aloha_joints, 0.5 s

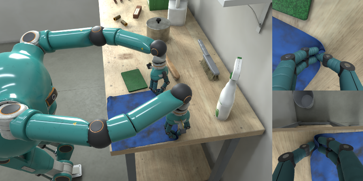R joints 113 53 -69 50 -90 97 22, 669 -268 917, 1 0 -100, -100 -2 -1, 6, tips 0 -15 146, 12 9 146, -12 8 146. L joints 125 22 -82 36 -75 85 67, 658 -25 914, 5 -14 -99, 90 44 -2, 0, tips 0 5 141, 12 -6 142, -12 -7 143. Torso joints 380. Camera 456 -804 1743, 8 70 -71, 99 -14 -3
[2.177, 0.391, -1.435, 0.630, -1.313, 1.489, 1.163, 0.00, 0.000, 0.005, 0.141, 0.012, -0.006, 0.142, -0.012, -0.007, 0.143, 1.967, 0.917, -1.197, 0.876, -1.574, 1.698, 0.379, 0.05, 0.000, -0.015, 0.146, 0.012, 0.009, 0.146, -0.012, 0.008, 0.146, 0.380]

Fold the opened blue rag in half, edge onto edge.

[2.188, 0.410, -1.432, 0.667, -1.309, 1.496, 1.184, 0.00, 0.000, -0.001, 0.139, 0.012, -0.002, 0.142, -0.012, -0.002, 0.143, 1.969, 0.929, -1.196, 0.899, -1.567, 1.714, 0.391, 0.00, 0.000, -0.006, 0.145, 0.012, 0.002, 0.147, -0.012, 0.001, 0.146, 0.380]
